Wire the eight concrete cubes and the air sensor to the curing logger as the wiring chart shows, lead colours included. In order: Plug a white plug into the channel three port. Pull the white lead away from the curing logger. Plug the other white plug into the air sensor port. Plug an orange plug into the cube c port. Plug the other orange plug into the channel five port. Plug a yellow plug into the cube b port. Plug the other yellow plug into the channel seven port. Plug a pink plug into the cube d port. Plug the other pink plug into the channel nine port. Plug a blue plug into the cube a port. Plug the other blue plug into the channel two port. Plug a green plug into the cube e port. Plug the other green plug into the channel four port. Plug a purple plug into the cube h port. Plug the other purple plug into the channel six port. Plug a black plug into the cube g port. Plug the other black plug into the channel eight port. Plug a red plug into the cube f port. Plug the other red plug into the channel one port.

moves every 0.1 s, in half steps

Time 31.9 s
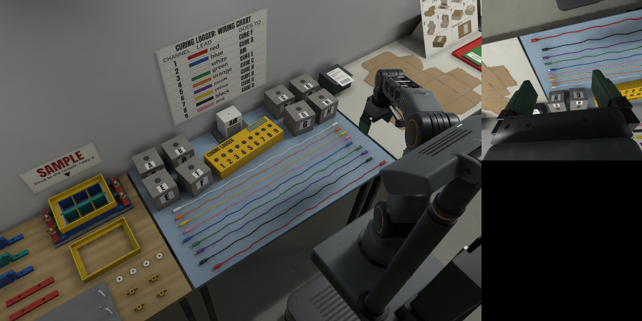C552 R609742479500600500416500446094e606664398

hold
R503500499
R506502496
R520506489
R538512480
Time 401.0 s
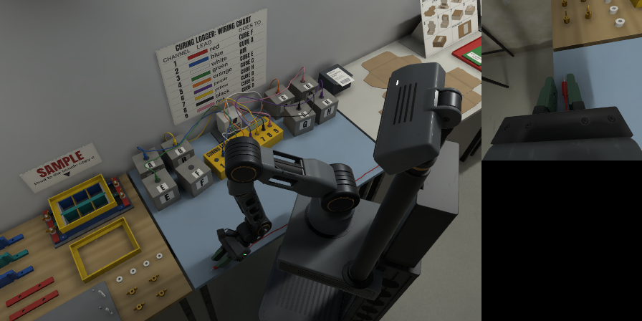C552 R470801381428550452444500583020e496692405

R499514502
R500516500500502500500
R500514500
R500512500
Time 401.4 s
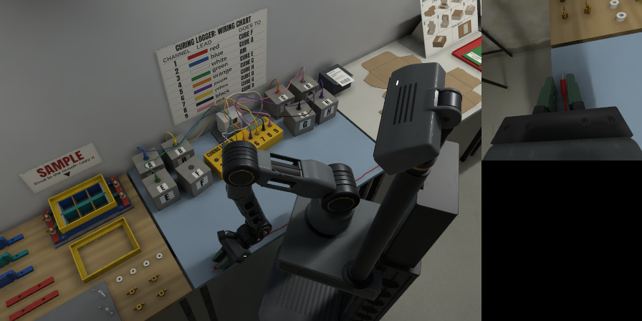C552 R469804381427550453445500584020e494695404

R499510502
hold
R500502500
hold
R500500500500500500480
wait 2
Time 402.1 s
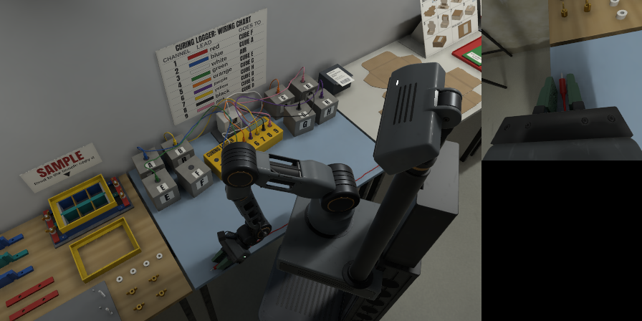C552 R469805381427550453445500584020e493696404

hold
hold
hold
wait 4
R500498500
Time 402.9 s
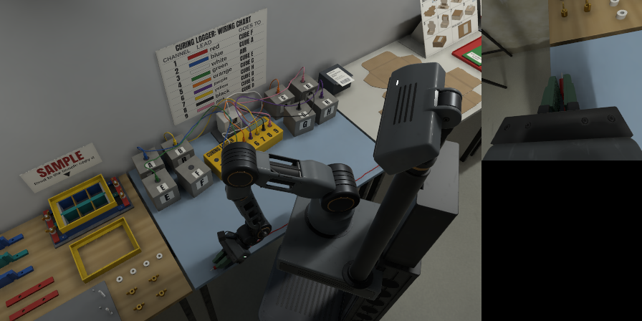C552 R469805381427550453445500584010e493696405

R499494502
R496484505
R491472509
R486458516498498499500
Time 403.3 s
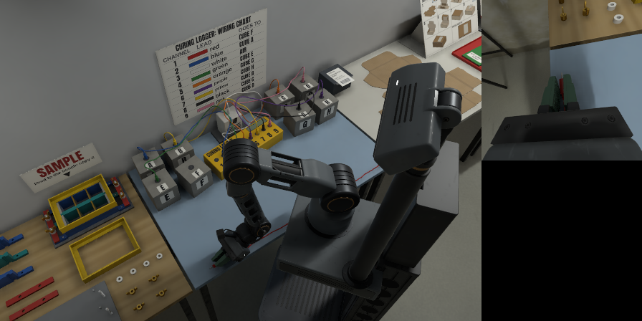C552 R468802382427550453445500584010e495693406

R481448522496494498500
R475444526494488499500
R473446525494482499500
R480452524495476496500
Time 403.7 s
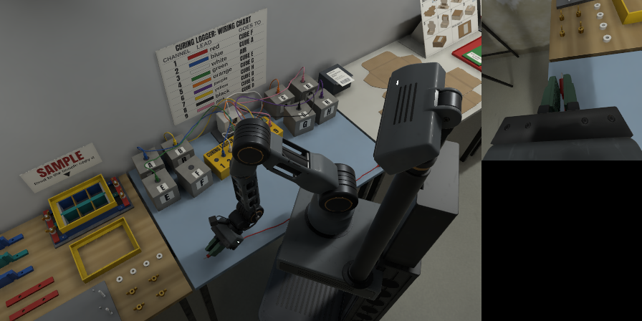C552 R464791387432549445439503579010e503682414

R491460520498470495500
R501470518503468495500
R507478514508466493500
R514484513512466492500
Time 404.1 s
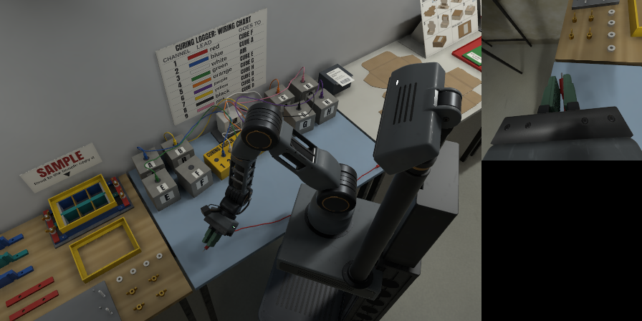C552 R463784391448553433423505563010e510676420

R519488515514468493500
R520492518516470494500
R521496521519470493500
R521498525520470494500
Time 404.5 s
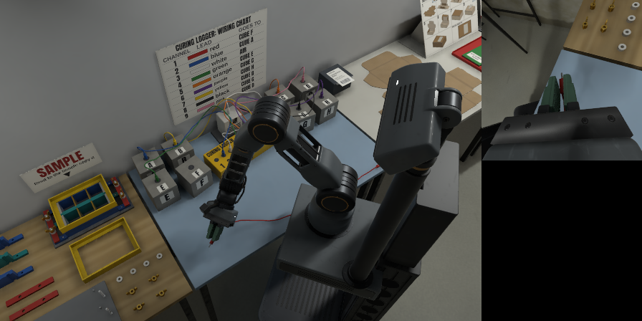C552 R468782395467563430411503545010e514672421

R520500529522472495500
R518500533524474496500
R515500533526474496500
R514500537526474496500
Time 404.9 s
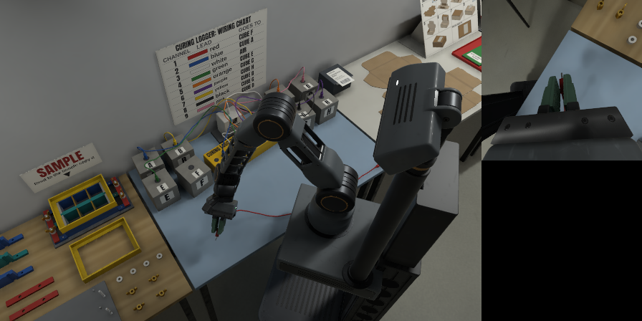C552 R472782401482575436404500527010e518669422

R513500539526476496500
R511498543527478499500
R508498545529478500500
R504496548529478500500
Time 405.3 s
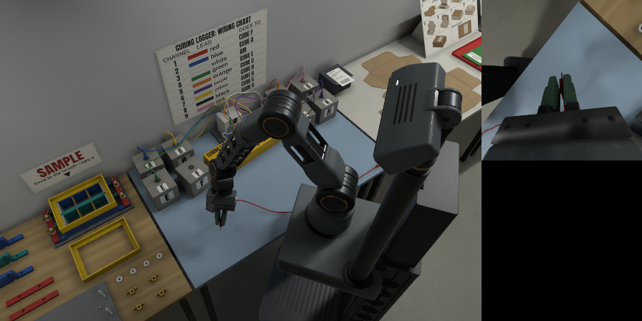C552 R474782410493586450401497510010e521667421

R500494548528478502500
R498492547530480503500
R495490548530480503500
R491488549530480503500
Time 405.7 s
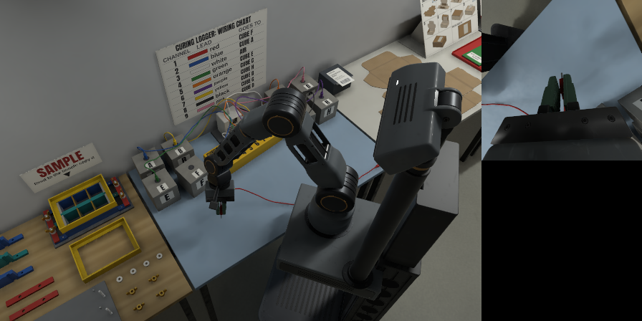C552 R474780421498595469400496494010e523665420

R490486550529480504500
R488484550530480507500
R485480548530480507500
R481476546530480507500
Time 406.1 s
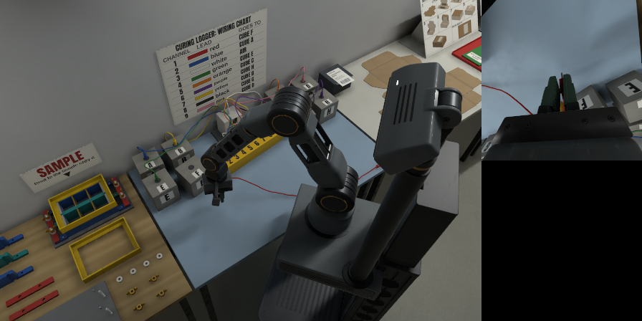C552 R471777431497599489403495478010e526664419

R478474547530480507500
R477474546529480509500
R475472546529482509500
R472468542529480509500
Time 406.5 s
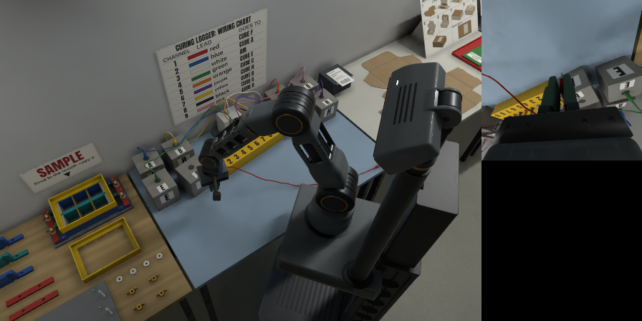C552 R467771441491599509407495463010e528662418

R469464539528480511500
R466462535528480511500
R464460534527480513500
R464462534527480513500
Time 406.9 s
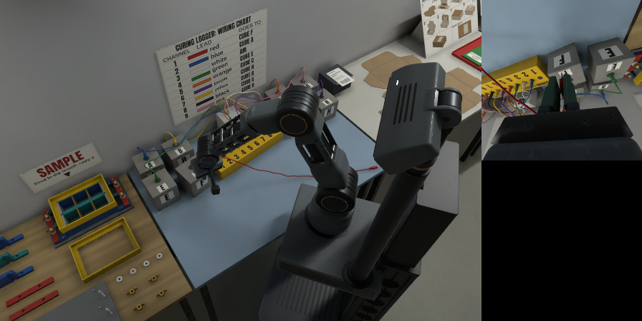C552 R460763449481594527414497449010e530661417

R465464539525482512500
R462474544521488507500
R461488551515496505500
R462512555509502504500
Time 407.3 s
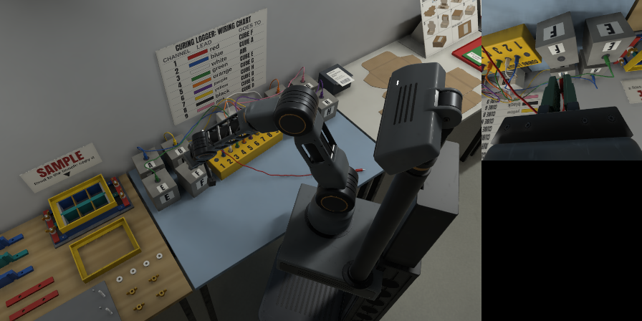C552 R452758458473588539419501441010e529662418

R463530556505506503500
R470544546504508502500
R481552533502506501500
R490552517500504500500
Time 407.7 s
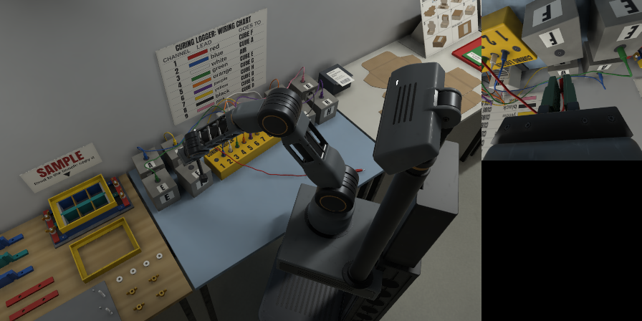C552 R446766468474587542416501445010e520669424

R496546509
R499536502
R501524498
R501514498
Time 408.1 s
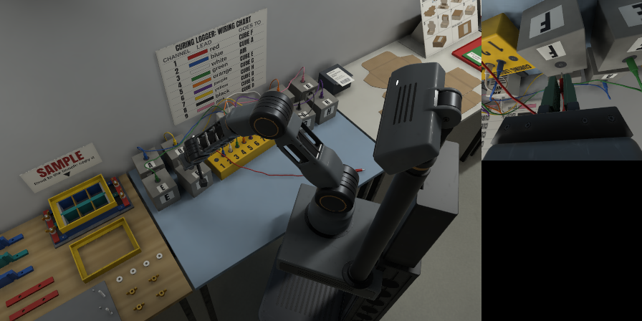C552 R445774469474587542416501446010e515672426

hold
hold
R500500500
R501500503
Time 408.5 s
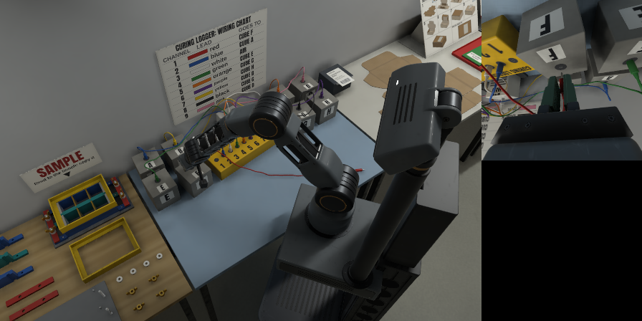C552 R445775469474587542416501446010e515673426

hold
R500500500
hold
hold
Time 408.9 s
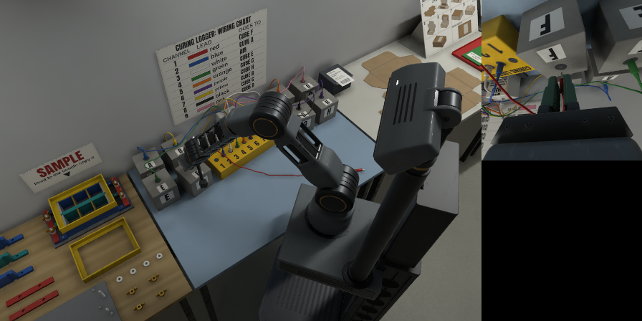C552 R445775469474587542416501446010e515673426

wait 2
R502502501
hold
R502506501502500501500
R500508500
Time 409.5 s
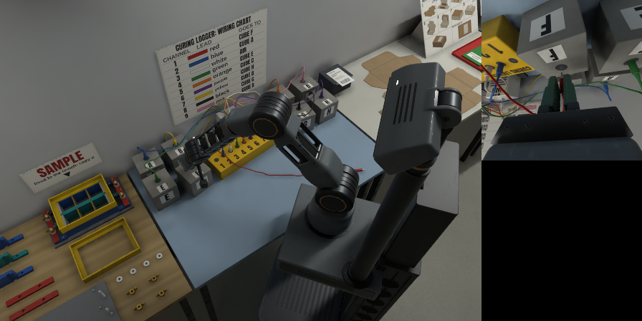C552 R445775469474587543416501446010e515673426

R500510500
R499510502
R499512502502500501500
R500512500
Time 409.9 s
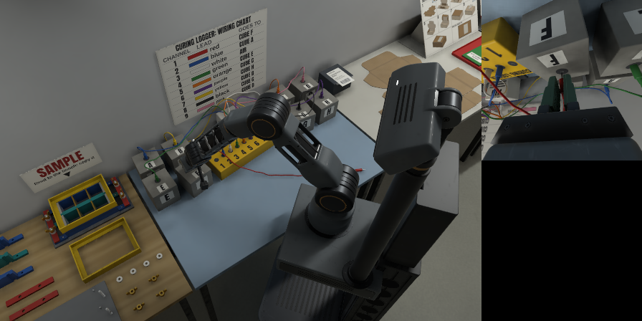C552 R445778469474586543416502446010e513674426

R501510498
R500510500
hold
R502504501
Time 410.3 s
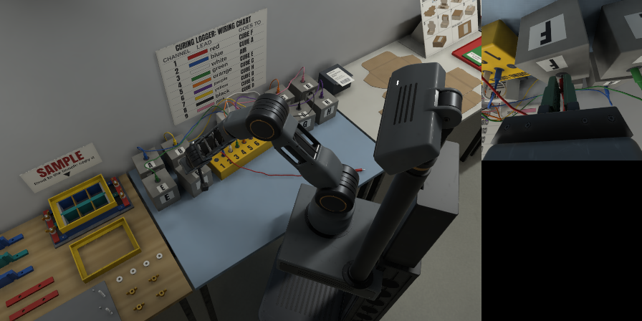C552 R445779469473586544416502446010e513675427

hold
hold
R502504501
hold
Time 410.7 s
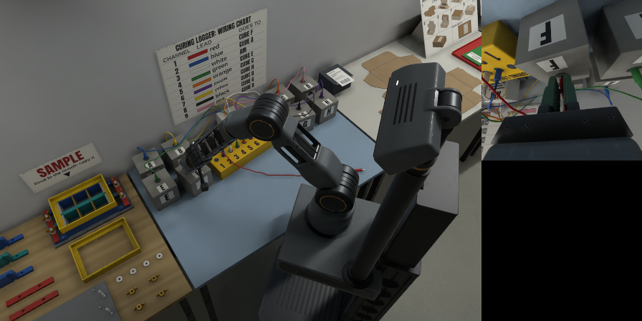C552 R445780469473586544416501446010e513675427

R502508501
R502510501
R502514501
R502518501
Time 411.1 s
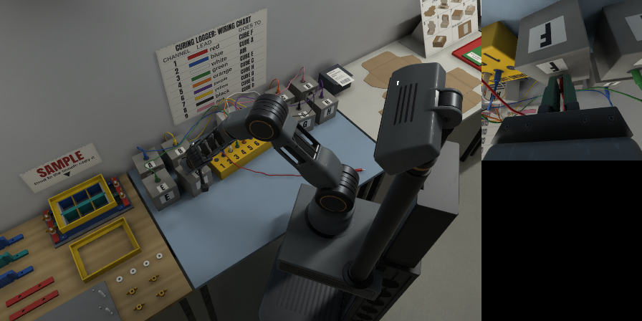C552 R445780469473586544416501446010e512675427

R501520503
R501520503
R502516501
R502518501
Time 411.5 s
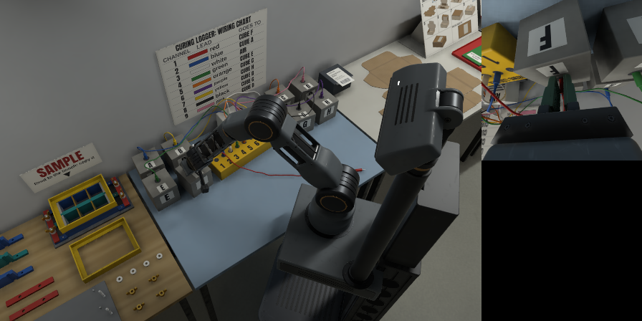C552 R445782469472585544416501446010e511676427

hold
hold
R502512501
R502508501
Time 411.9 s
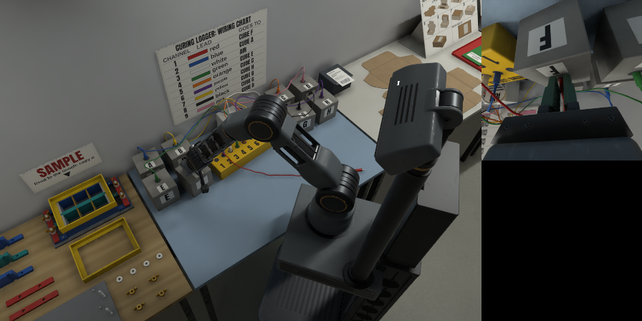C552 R445782469472585545416501446010e512676427

R502504501
R500502500
R500500500
R500498500
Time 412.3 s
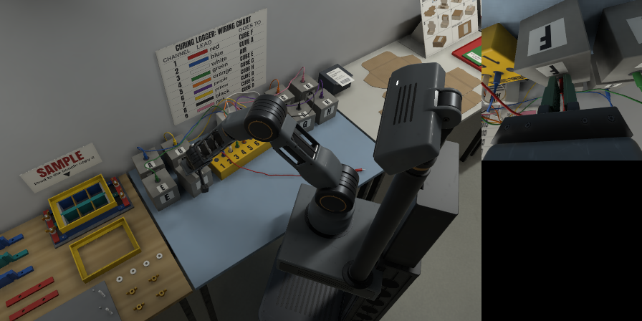C552 R445781469473586544416501446010e512676427

R500496500
hold
hold
R502498501
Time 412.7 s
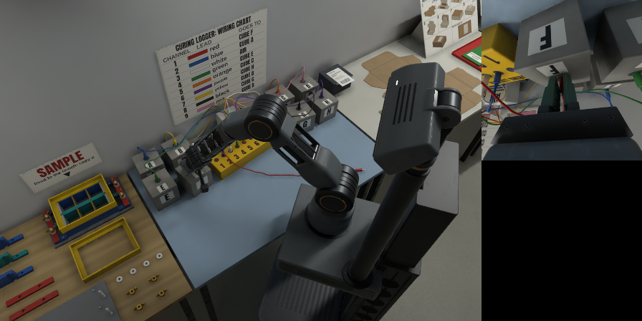C552 R445781469474586543416502446010e512676427

R503500499500500500515
R503500499500500500509
hold
R500500500
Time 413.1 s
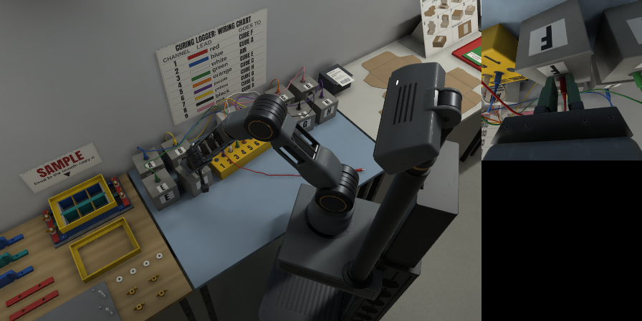C552 R445781469473586543416501446019e512676427

hold
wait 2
R502500501
hold
hold
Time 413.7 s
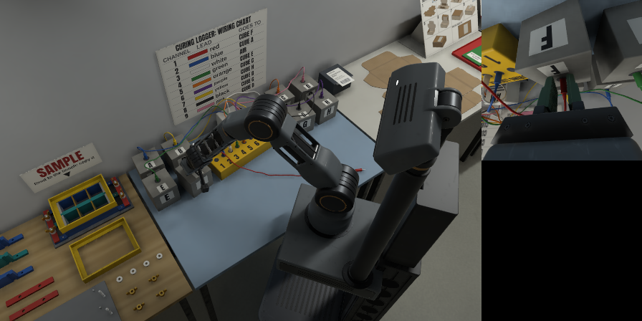C552 R445781469474586543416502446019e512676427

hold
R500498500
R501494498
R503488495
R507480490
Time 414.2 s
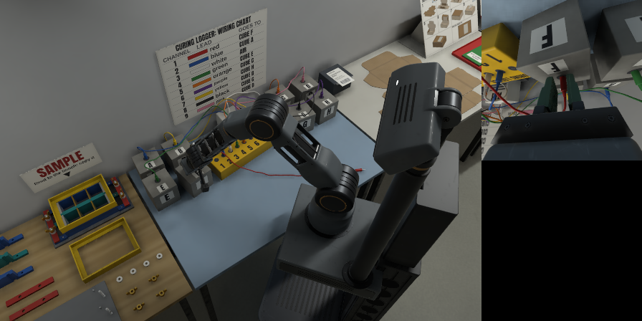C552 R446780469474586543416502446019e513675427

R513470482
R520462472
R528458458
R540460452501500498500
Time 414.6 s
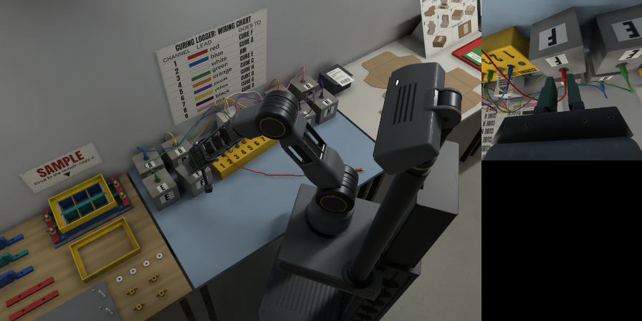C552 R451772461473586543416502446019e519669422

R550468463503500495500
R558478485505500489500
R568490516508498482500
R573500542511496476500
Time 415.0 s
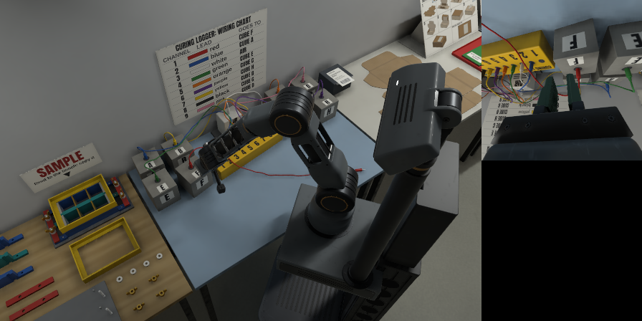C552 R464768460481586547417512445019e527663419

R579506563512496475500
R584508571511496472500
R588508571510496469500
R591510566508496468500
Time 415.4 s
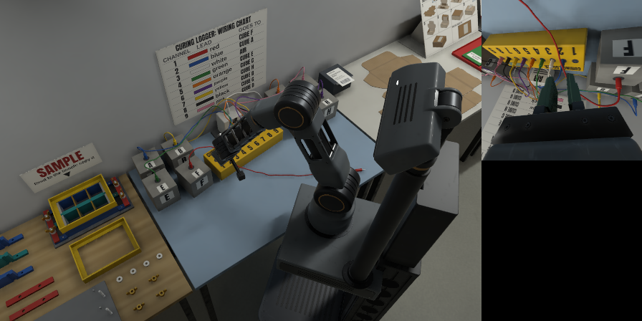C552 R481769475497585553424532444019e531662423

R595512561507494466500
R595512557505494465500
R597512551502494466500
R599510548501496465500
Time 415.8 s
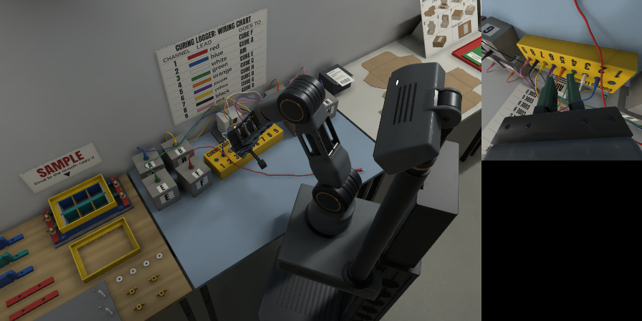C552 R502772486515582555437551441019e534662428

R603510543499496464500
R607512540497494463504
R608512534494494464500
R606512529493496464500
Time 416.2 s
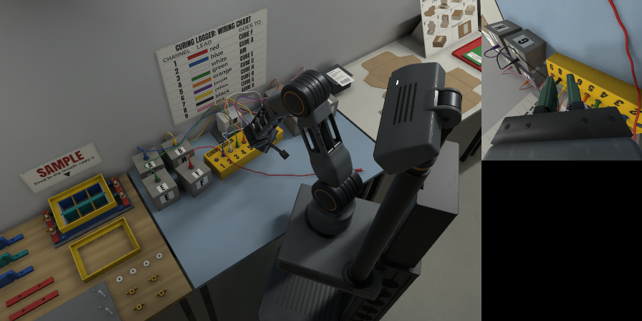C552 R524774493533578553454563437019e537662434

R604512523490496465500
R602512518488496464500
R602512514485496465497
R600512508483494466500
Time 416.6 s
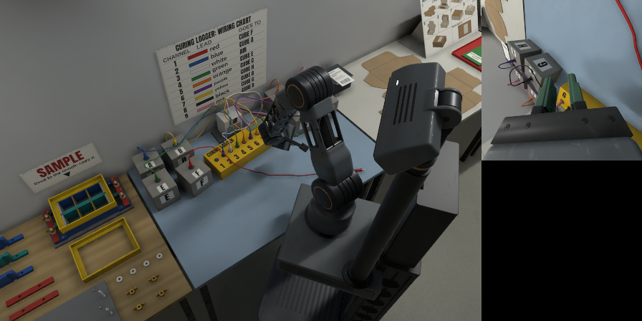C552 R546777497551572547472565429023e540664441

R598512503482494467500
R596512498481496469507
R593514494478496470500
R591514493477496469500
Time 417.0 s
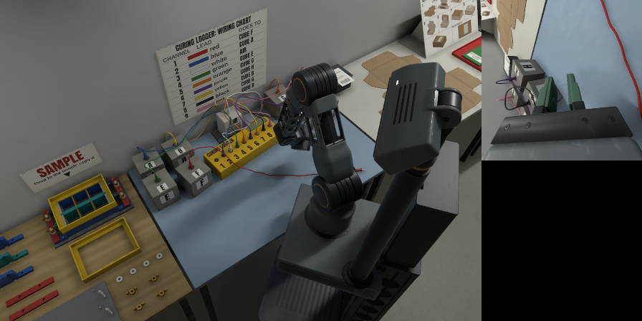C552 R565779496564566539489558419020e545667448

R589514488476496471500
R587514483474496475500
R586516480471496476500
R583518478470496475500
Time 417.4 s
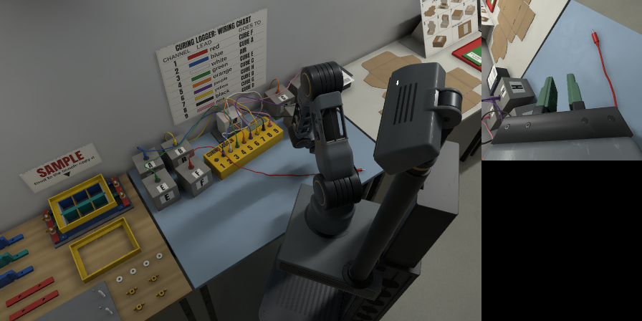C552 R584782492575560528501542409020e551670455

R578520474469496477500
R575520471470496480500
R573520470469496481500
R567522469468498483500
